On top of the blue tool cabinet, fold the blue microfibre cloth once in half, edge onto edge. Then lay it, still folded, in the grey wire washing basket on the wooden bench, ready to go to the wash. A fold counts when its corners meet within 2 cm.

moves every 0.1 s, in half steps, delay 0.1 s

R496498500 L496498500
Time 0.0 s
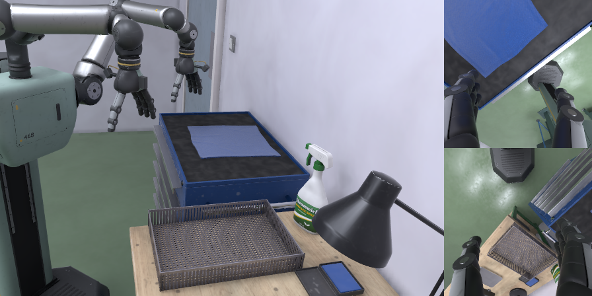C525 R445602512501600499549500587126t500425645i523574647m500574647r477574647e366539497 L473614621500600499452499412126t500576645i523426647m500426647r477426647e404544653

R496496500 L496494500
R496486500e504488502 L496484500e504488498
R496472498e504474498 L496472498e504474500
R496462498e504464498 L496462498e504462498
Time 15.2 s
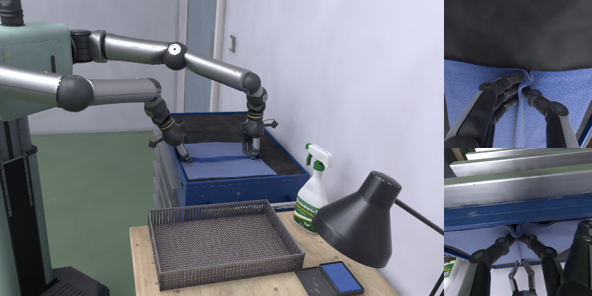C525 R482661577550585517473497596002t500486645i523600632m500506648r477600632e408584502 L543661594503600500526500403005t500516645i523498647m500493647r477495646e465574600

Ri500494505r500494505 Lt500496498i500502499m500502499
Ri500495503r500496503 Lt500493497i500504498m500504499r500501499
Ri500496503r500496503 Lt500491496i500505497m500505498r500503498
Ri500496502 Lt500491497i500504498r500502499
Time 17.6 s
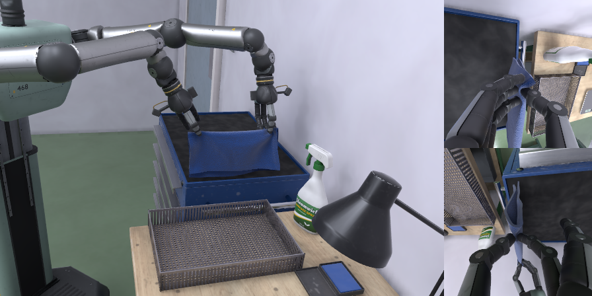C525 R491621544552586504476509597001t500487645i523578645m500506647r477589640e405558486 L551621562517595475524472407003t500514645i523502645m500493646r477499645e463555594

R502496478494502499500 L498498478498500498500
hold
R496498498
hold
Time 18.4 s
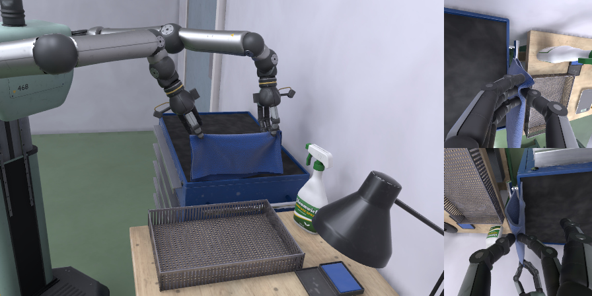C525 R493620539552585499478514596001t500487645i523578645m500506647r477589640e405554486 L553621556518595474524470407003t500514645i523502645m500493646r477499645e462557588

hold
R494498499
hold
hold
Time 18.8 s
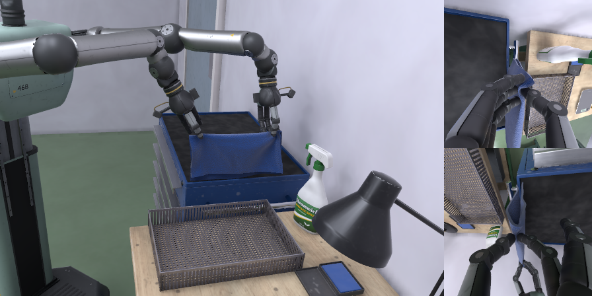C525 R492620539552585499478514596001t500487645i523578645m500506647r477589640e405554486 L553621556518595474524470407003t500514645i523502645m500493646r477499645e462557588

hold
hold
R496498500
hold
hold
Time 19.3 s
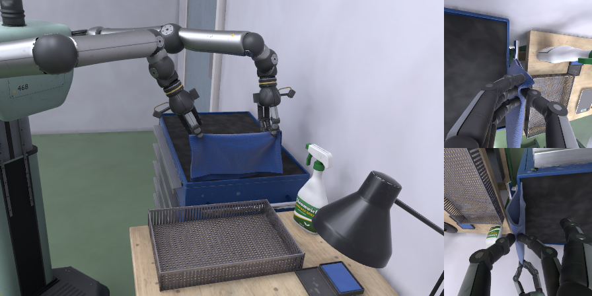C525 R492620539552585499478514596001t500487645i523578645m500506647r477589640e405554486 L553621556518595474524470407003t500514645i523502645m500493646r477499645e462557588

hold
hold
hold
R493510513502500500500 L488510515500500500500
R487522529 L483522530500500502500
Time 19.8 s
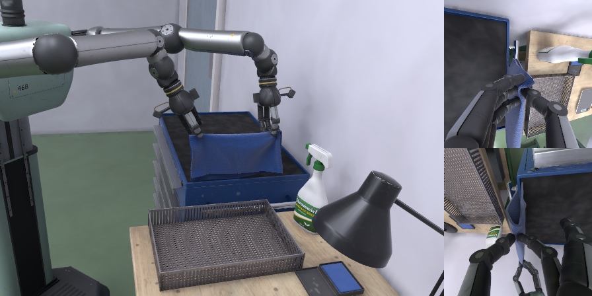C525 R492621539552585499478514596001t500487645i523578645m500506647r477589640e405554486 L553621557518595474523470407003t500514645i523502645m500493646r477499645e462557588

R484528543504498500500 L481528546500500504500
R483528551506498501500 L479528554498502504500
R481528554508498501500 L476528556497502506500
R481528552508498501500 L476526556499500506500
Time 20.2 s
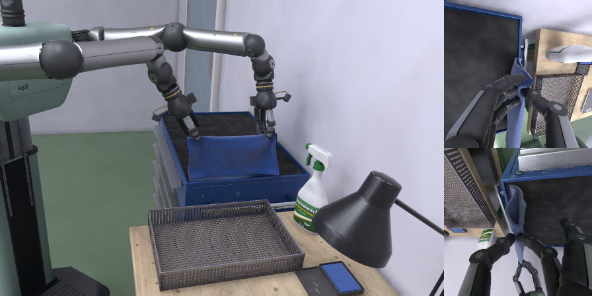C525 R490627549551586503477510597001t500487645i523578645m500506647r477589640e406558489 L550627567515595473524470408003t500514645i523502645m500493646r477499645e464557599

R481532546510498501500 L477532550500500504500
R482538542510496501500 L479538546498500504500
R484542541510496501500 L482544542498500504500
R484546541510498501500 L482546540500500504500
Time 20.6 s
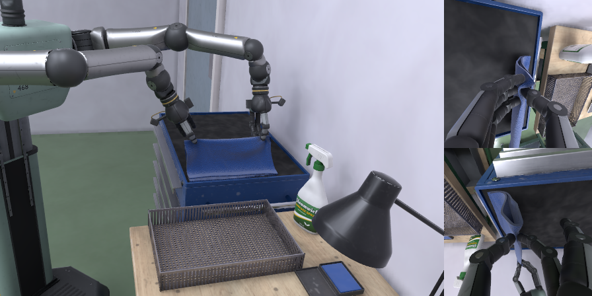C525 R487635560550586510474503597001t500487645i523578645m500506647r477589640e407564492 L547635578511595472525470408003t500514645i523502645m500493646r477499645e464559612

R484546541510498501500 L484546541
R484546539508498501500 L484546541502502502500
R486548537506498501500 L484546541502502504500
R487546535506498501500 L484546537502500504500
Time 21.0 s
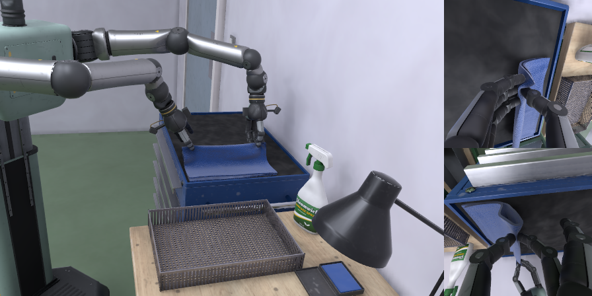C525 R484646569549585516473497596001t500487645i523578645m500506647r477589640e408572495 L545646587508596473525471407003t500514645i523502645m500493646r477499645e464564620

R487542529 L487542529504500502500
R488538523e500522518 L488536525
R490528519502498498500e500512520 L488528517504500500500
R493520511e499512510 L491520513
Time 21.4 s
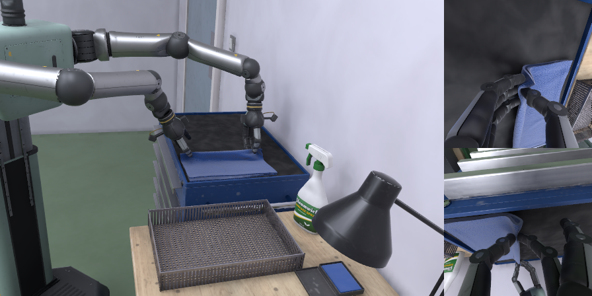C525 R482655576549585519472495596001t500487645i523578645m500506647r477589640e408578499 L543655594507596475525474407003t500513645i523502645m500493646r477499645e464569622

R493510505 L491510505
L494500501502498498500
hold
L494496499500500500500
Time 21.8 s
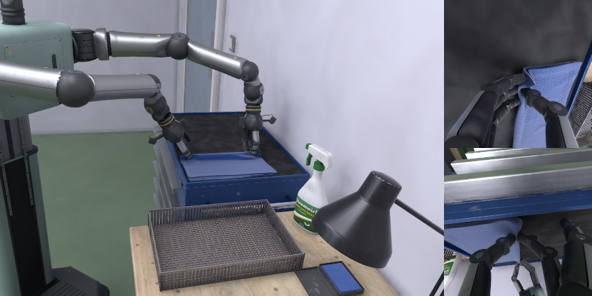C525 R482658577549585519472495596001t500487645i523578645m500506647r477589640e408580500 L543658595507597476526475407003t500513645i523502645m500493646r477499645e464569623

hold
hold
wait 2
L492496499
L490494499
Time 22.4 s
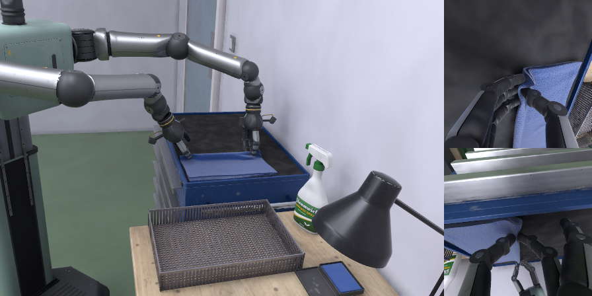C525 R482658577549585519472495596001t500487645i523578645m500506647r477589640e408580500 L543658595507597476525475407003t500513645i523502645m500493646r477499645e464569623

R496498500
hold
hold
hold
Rt500509496i500501499m500487493r500501499 Lt500493497i500501500m500504499r500499500
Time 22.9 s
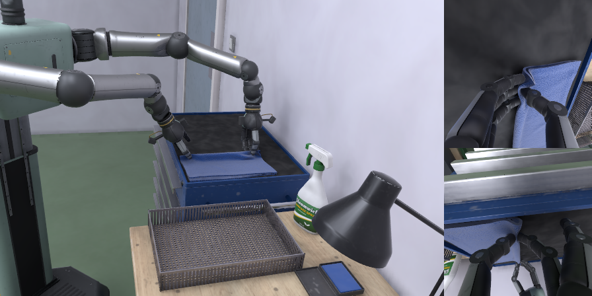C525 R482658577549585519472495596001t500487645i523578645m500506647r477589640e408580500 L542658595507597476526475407003t500513645i523502645m500493646r477499645e464569624

Rt500503498i500510494m500496497r500506496 Lt500498499i500493501m500499500r500494501
Rt500496500i500514492m500507499r500507495 Lt500504500i500484502m500492500r500486501
Rt500493500i500519488m500511499r500508494 Lt500506500i500484501m500490500r500485501
Rt500492500i500517488m500512500r500506495 Lt500507501i500485501m500490500
Rt500495500m500508500r500506495 Lt500504500m500495500
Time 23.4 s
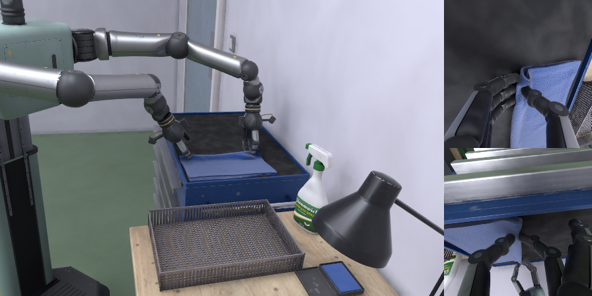C525 R482658577549585519472495596009t500485645i523591638m500511646r477595636e408580500 L542658595507597476525475407011t500516644i523490646m500487646r477488646e464569624

Rm500503500r500506495 Lt500502500i500495500
hold
R496492498t500497500m500503500 L494488497502500500500t500503500i500497500m500497500r500497500
R496478498t500493500m500507500 L494468495504500500500t500506500i500494500m500494500r500493500
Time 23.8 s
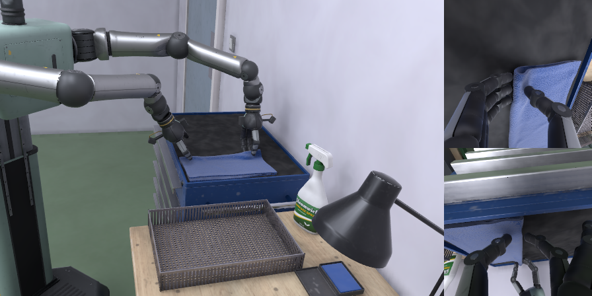C525 R482658577549585519472495596021t500480645i523602629m500518646r477602630e408580500 L542658595507597476526475407020t500520645i523482647m500482646r477483646e464569624

R499468494 L497458490512500501500t500507500i500494500m500493500r500493500
R501466486500502502500 L498468482522500502500t500505500i500495500
R502472478498502504500 L501478474528500503500m500498500e511508389
R505480474498500504500e500486500 L500490476526500503500e505520386
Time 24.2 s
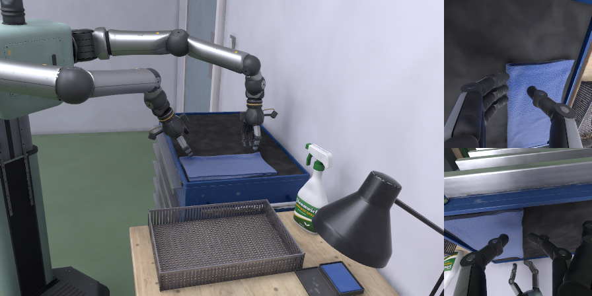C525 R482652576549585519472495596033t500474645i523602629m500525646r477602630e408577499 L543651593506599485526484405032t500525645i523476647m500476647r477476647e465565616

R502490480498500504500 L498492484518500500500e498524415
L495494493e502516458
hold
hold
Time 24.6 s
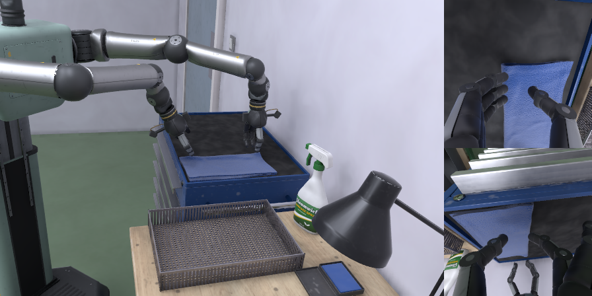C525 R483650572547587517473495596035t500473645i523602629m500525646r477602630e409575498 L544650589505600498526497403034t500526645i523475647m500475647r477475647e465568600

R498496500
hold
hold
L488498497
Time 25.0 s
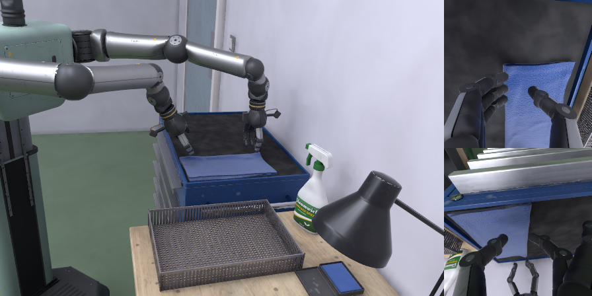C525 R483650572547587517473496596035t500473645i523602629m500525646r477602630e409575499 L544650590505600498526497403034t500527645i523475647m500475647r477475647e465568600

hold
L490496501
hold
hold
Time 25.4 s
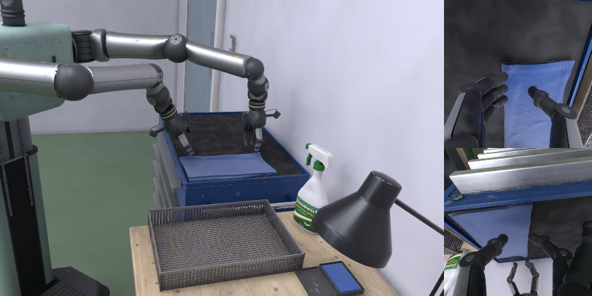C525 R483650572547587517473496596035t500473645i523602629m500525646r477602630e408575499 L543650589505600498526497403034t500527645i523475647m500475647r477475647e465567601

R501518494498500504500 L492520495502500500500
R503538490497500506500 L493540493504500502500
R503542492497500506500 L492544495
R501536494 L494536495
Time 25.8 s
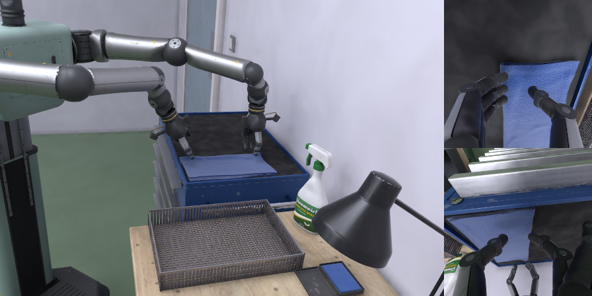C525 R484654571545588516473496596035t500473645i523602629m500525646r477602630e409577500 L543654589504600499526498403034t500527645i523475647m500475647r477475647e465572597

R496528498 L492528499
R494520499 L490520501
hold
R498504498
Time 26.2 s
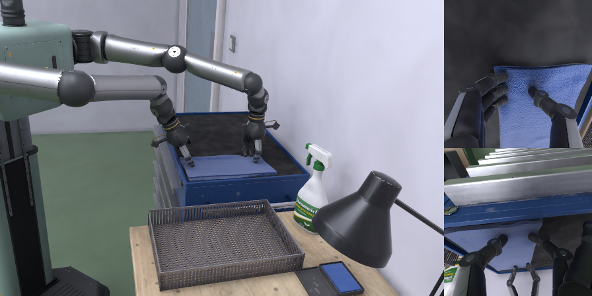C525 R484661571544589516473496596035t500473645i523602629m500525646r477602630e408580502 L544660588504600500526499403033t500527645i523475646m500476646r477475646e465576596

L492510501
R498504498m500500501 Lr500499501
Lm500499500
Lt500499500i500501500m500500501r500500501
R498506498 Lt500495500i500504500m500504500r500504500
Rt500501501m500498500
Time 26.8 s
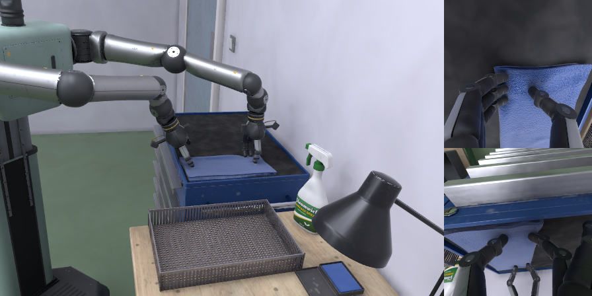C525 R484661571544589516473497596034t500474645i523602629m500525647r477602630e408580502 L543660588504600500526499403033t500527645i523475646m500476646r477476646e465576596

Rt500504501m500494500 Li500504500m500504500
L494508499t500495500i500504500m500504500r500503500
Rt500505500m500494500 Li500504500r500503501
R498508500t500506500m500494500 Lt500495500i500504500m500504500r500503501
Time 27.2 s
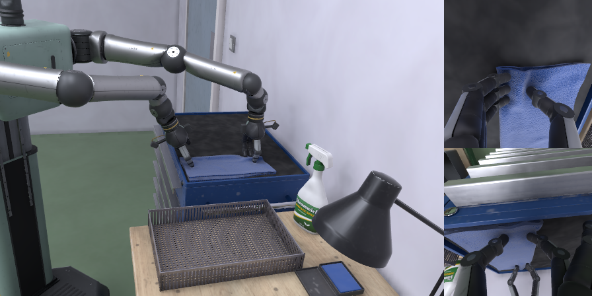C525 R484661571544588515473497596029t500475645i523602629m500522647r477602630e408580502 L543660588504600500526499403025t500523645i523480646m500480646r477479646e465576595

Rt500506500m500494500 Lt500495500i500504501m500504501r500503501
Rm500494500 Li500504500r500504500
Rt500505500m500494500 Lt500495500i500504500m500504500r500504500
Rt500505500m500494500 Lt500495500i500505500m500505500r500504500
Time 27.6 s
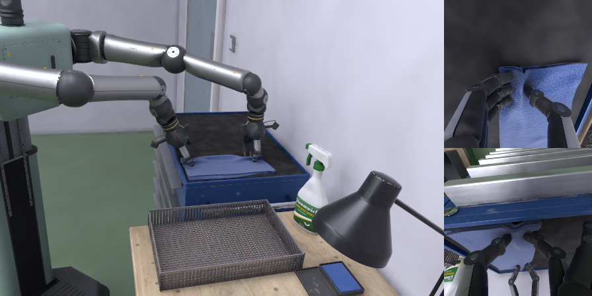C525 R484661571544588515473497596019t500480645i523602629m500516647r477602630e408580502 L543660588504600500526499403016t500518645i523484647m500484647r477483646e465576595

Rt500505500m500494500 Lm500505500r500503501
Rt500505500m500493499 Lt500495500i500505500m500504500r500503501
Rt500500499m500492499 Lt500495500i500505500m500505500r500504501
Rt500499500m500492499 Lt500497500i500505500m500505500r500504500
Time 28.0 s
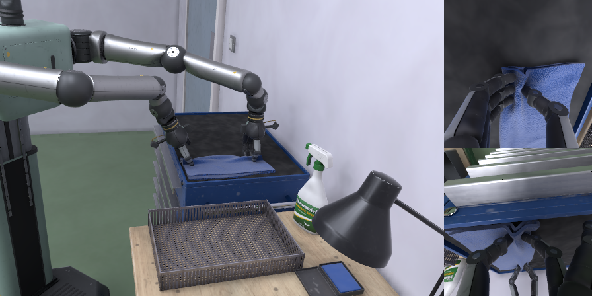C525 R484661571544588515473497596011t500484645i523602629m500512648r477602630e408580502 L543660588504600500526499403010t500515645i523489647m500487647r477487646e465576595

Rt500502499m500496498 Lt500500499i500505500m500506500r500505500
Rt500506499i500498502m500493497r500499501 Li500505500m500501499r500505500
Rt500508498i500495504m500491495r500495504 Lt500499499i500506500r500505500
Rt500507498i500494505m500491496r500493506 Li500506499r500505500
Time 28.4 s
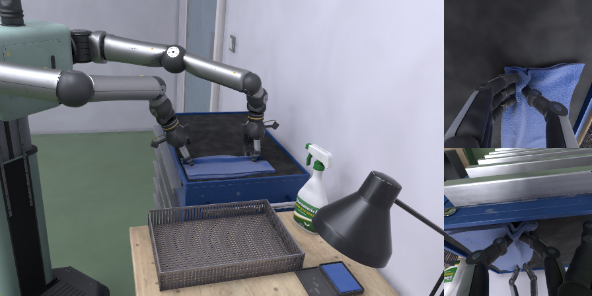C525 R484661571544588516473497596009t500483645i523602629m500509647r477602630e408580502 L543660589504600500526499403009t500516645i523493647m500489647r477491646e465576595

R498506498i500494505r500493505 Lt500499500i500506499r500505500
Ri500494505r500494505 Lr500505500
Ri500493505r500494504 Lt500497499i500502499r500501499
Ri500493504r500494504 Lt500494498i500503499m500502500r500502499
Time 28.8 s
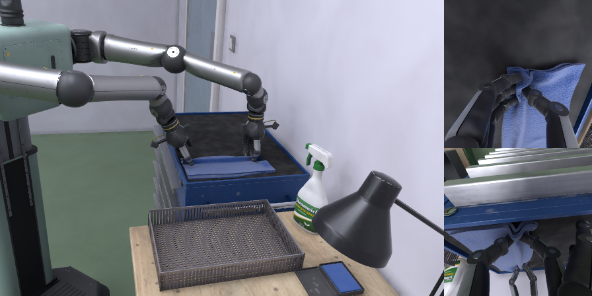C525 R484661571544588516473497596007t500485644i523595635m500509647r477594636e408580502 L543660589504600500526499403009t500516645i523497647m500489646r477495647e465576595

R498502498i500493504r500498502 L494504497t500493497i500503498m500503499
R498480496500500500500i500493504 L494482495498500500500
R497452494500500498500 L493454493496498498500t500494498
R495422489502500496500i500495503 L489422487495498493500
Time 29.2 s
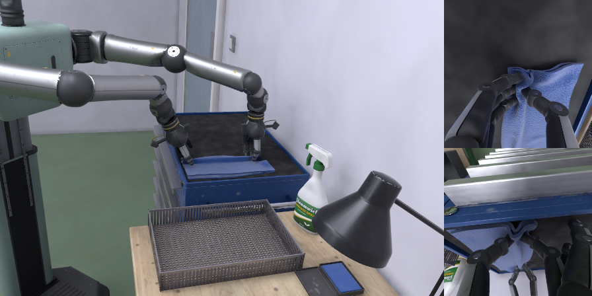C525 R484660571544589516473497596007t500485644i523587640m500509647r477588641e408580501 L543659588504600499526498403008t500515645i523498646m500489646r477495646e465575596

R492404483 L484400480493500491500
R491402469e499446474 L481396468491502491500
R493410451498500502500e495444469 L482408454491500493500
R493424431498500504500e490454455 L486426436490500495500
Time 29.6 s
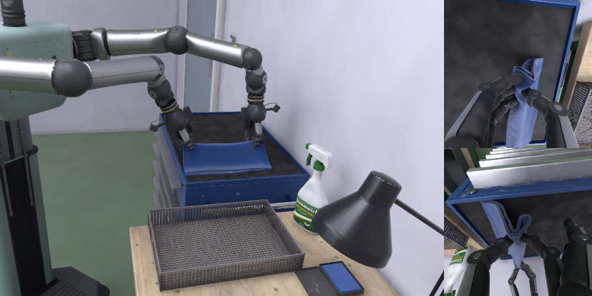C525 R484641567545588516473496596006t500485644i523582643m500509647r477589640e408569495 L542640583509599494526491404008t500514645i523499646m500488646r477495646e464560610

R494438417498502504500e487464446 L487440424490500495500
R493452409495502506500 L484454414492498495500e495476469
R489464406493500507500 L483464412492496497500e494476459
R487474402493500505500e477462446 L483474410492496497500
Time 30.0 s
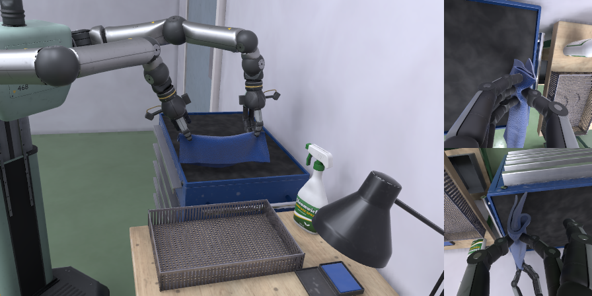C525 R483627550543589514474498596006t500485644i523582643m500509647r477589640e405560483 L540627567513598487526484405008t500514645i523499646m500488646r477495646e463552608

R488484400495500506500e475464445 L483482408494496495500
R490490399497500506500e474484441 L481492406495496493500
R490496397499500506500e471484443 L483496404495498493500
R490498395499502506500e469480447 L483498404497498494500
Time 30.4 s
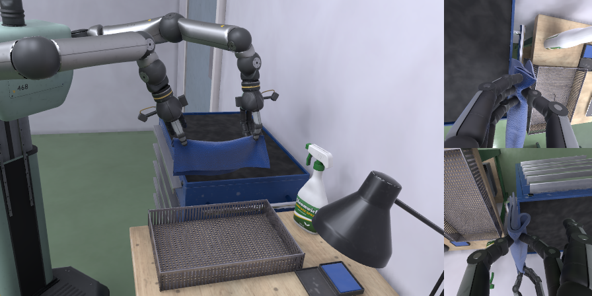C525 R481623528539591511473500596006t500485644i523582643m500509647r477589640e399554469 L537623547517597483528479406008t500514645i523499646m500488646r477495646e462550599

R488498398497500506500 L483498406497496494500
R490498399497500506500 L485498406497496494500
R494498397 L487498408495496491500
R498500397498500504500 L489498408493496489500
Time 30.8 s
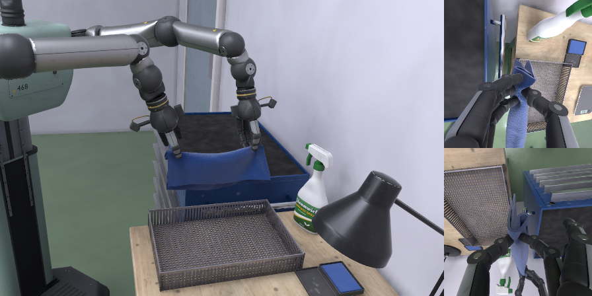C525 R479623505535593510474500596006t500485644i523582643m500509647r477589640e392551457 L535623526521596482530476408008t500514645i523499646m500488646r477495646e460552584

R500502400498500504500 L493500411493496487500
R506504400496500504500 L497506411492496483500
R510508398494500503500 L500510414490494477500
R514512403 L504516418488494475500
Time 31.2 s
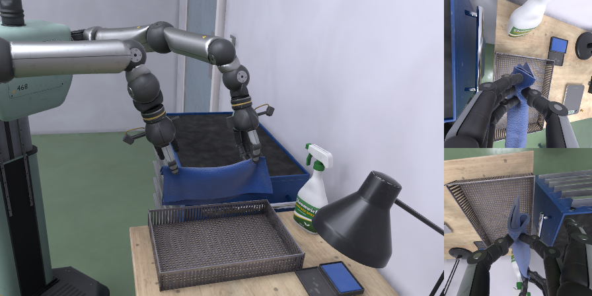C525 R479624482532594508473501596006t500485644i523582643m500509647r477589640e387552450 L534623505531592478530468410008t500514645i523499646m500488646r477495646e456555571

R515518405496498502500 L506518418487496473500
R517526405494498503500 L506524418487496471500
R519532409494498501500 L508530420487496473500
R516538423494498499500 L509540433488496477500
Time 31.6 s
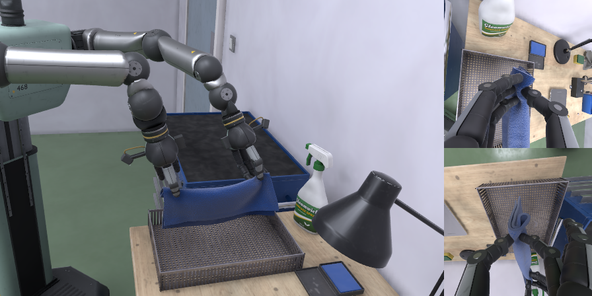C525 R483628460530595505472504596006t500485644i523582643m500509647r477589640e387554450 L537628486549582472526455414008t500514645i523499646m500488646r477496646e453561564

R512544435 L505546444488496479500
R511544451496498498500 L502546460492498483500
R507540465 L503542472493500487500
R504534478 L500534480495500491500
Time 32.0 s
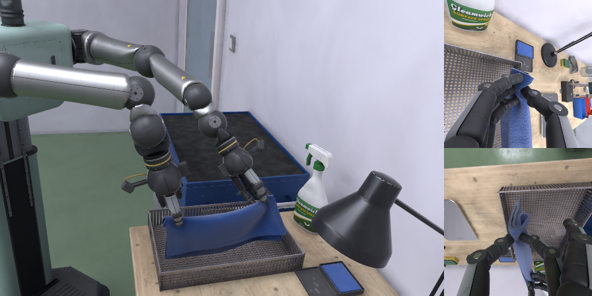C525 R487638444530595503471506595006t500485644i523582643m500509647r477589640e391560453 L539637473561572468521446418008t500514644i523499646m500488647r477496646e448572555

R501524486 L499524490497498494500
R499512494498500500500 L496510498496500496500
hold
hold
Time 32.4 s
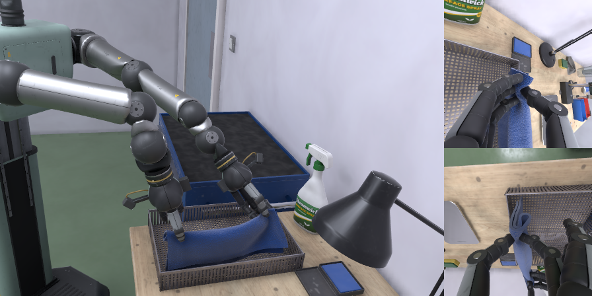C525 R488644440530595502470507595006t500485644i523582643m500509647r477589640e393564455 L540644468565568466518443420008t500514644i523499646m500488647r477496646e442581547

hold
hold
hold
hold
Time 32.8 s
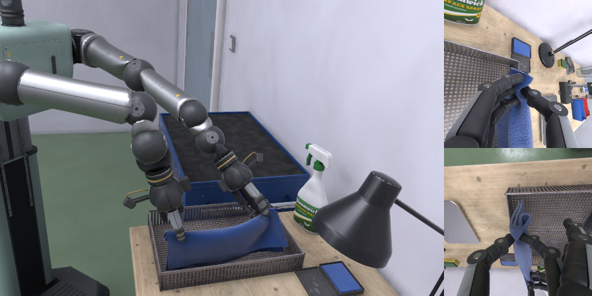C525 R489643440530595502470508595006t500485644i523582643m500509647r477589640e393564455 L541643469565568466518442420008t500514644i523499646m500488647r477496646e442580548

hold
R493498505
hold
hold
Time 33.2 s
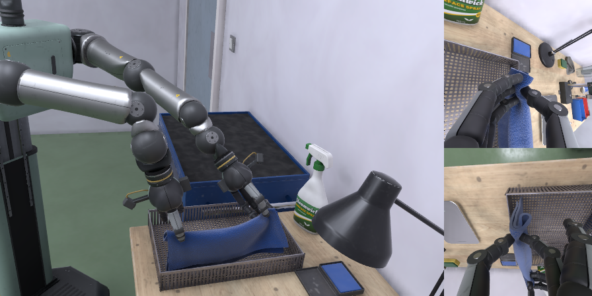C525 R488644440530595502470508595006t500485644i523582643m500509647r477589640e393564454 L541643468565568466518442420008t500514644i523499646m500488647r477496646e442580548

hold
R494510516 L492508517502500504500
R491522527502500500500 L491520527503502510500
R489526535504500502500 L489524533503504512500
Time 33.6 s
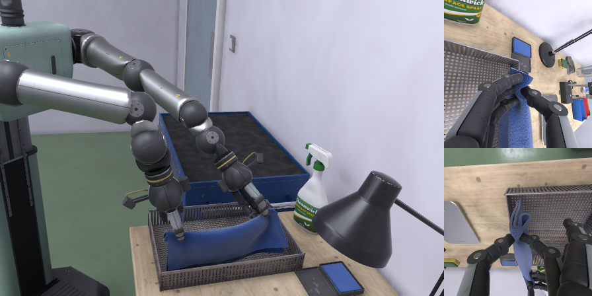C525 R488644441530595502470508595006t500485644i523582643m500509647r477589640e392564454 L541644469564569466519443420008t500514644i523499646m500488647r477496646e442581548

R488526539504500502500 L490524539505502513500
R488524545504500502500 L490522543507502513500
R486522543504500502500 L486522539507502513500e505504509
R486524539504500502500 L486520539507502511500e509504511
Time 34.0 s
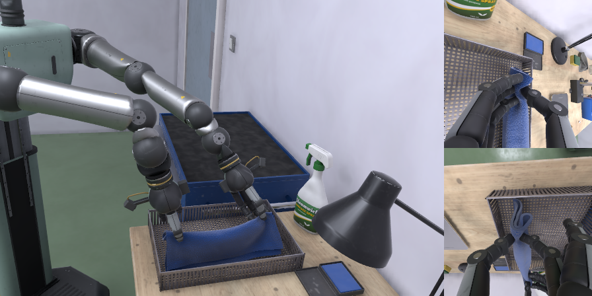C525 R487651449529596504470504595006t500485644i523582643m500509647r477589640e392567452 L540650475556576467522448417008t500514644i523499646m500488647r477496646e443582549

R486528539504500504500 L486524539507502511500e500514502
R488528539504500504500 L486526537507502513500e498514500
R488528539504500502500 L488524537507502511500e498514502
R486528539504500502500 L488522539507500511500
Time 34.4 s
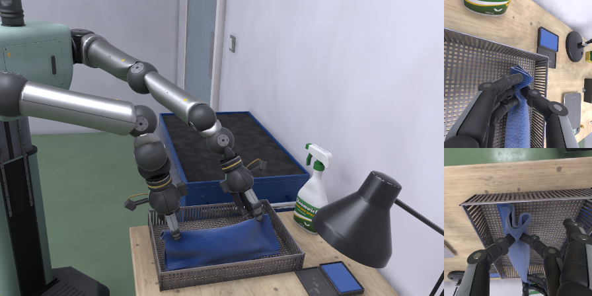C525 R484657458526596507470501596006t500485644i523582643m500509647r477589640e392570453 L539656482549582471525455415008t500514644i523499646m500488647r477496646e445583551

R486524539 L486522539505500511500
R488526539502500502500 L484522537505502509500
R489528533504500502500 L488522537505502509500
R491528525 L489524529503500506500
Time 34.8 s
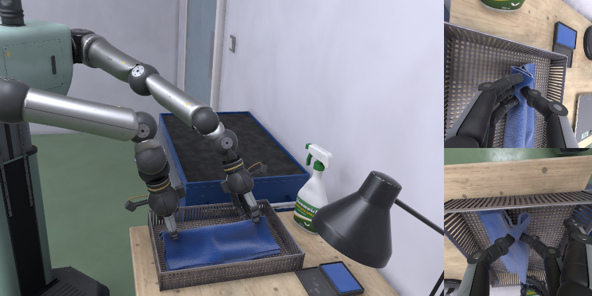C525 R482663466525596509471498596006t500486644i523582643m500509647r477589640e392574453 L538662489542587474528461412008t500514644i523499646m500488647r477496646e446584553

R495528514 L488522517502500502500
R496526504 L491520507
R496522496 L492520501
R497520492 L492516497498500496500
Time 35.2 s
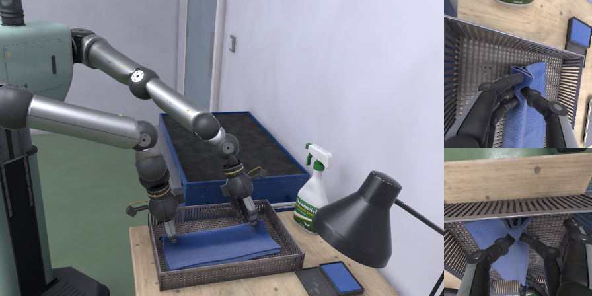C525 R482670469524596510470497595006t500486644i523582643m500509647r477589640e393578454 L537668492539589476529463412008t500514644i523499646m500488647r477496646e445589553

R499516492498500498500 L492514497496500496500e502510504
R498508496 L492506499496500496500e505500507
hold
hold
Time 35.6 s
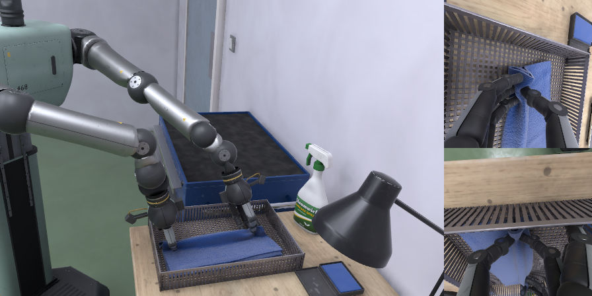C525 R482674467525596510470498596006t500486644i523582643m500509647r477589640e392580454 L537671490542587475528461412008t500514644i523499646m500488647r477496646e445591553

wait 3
R498498502
hold
R498498502
hold
hold
R498500502t500504499i500501499m500492497r500503498 Lt500496499i500501500m500503499r500500499
